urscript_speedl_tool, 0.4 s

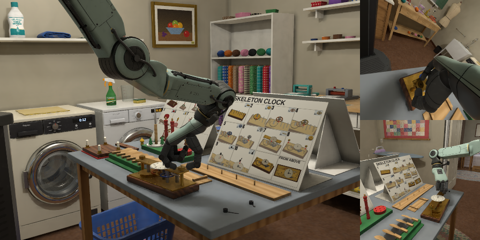R -4 340 1108, 1 100 0, -98 1 21, 15, tips 22 32 129, 23 80 130, 8 52 89, -13 48 80. Base. Camera 415, 0 16 99, 100 3 0

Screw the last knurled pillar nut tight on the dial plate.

speedl(in_tool([0.000, 0.000, 0.000, 0.00, 0.00, 0.00]), a=5)
rq_move(235)
set_thumb([0.000, 0.012, 0.000])
set_index([0.003, -0.012, 0.000])
set_middle([0.000, 0.000, 0.000])
set_ring([0.000, 0.000, 0.000])
set_base([0.000, 0.000, 0.000])
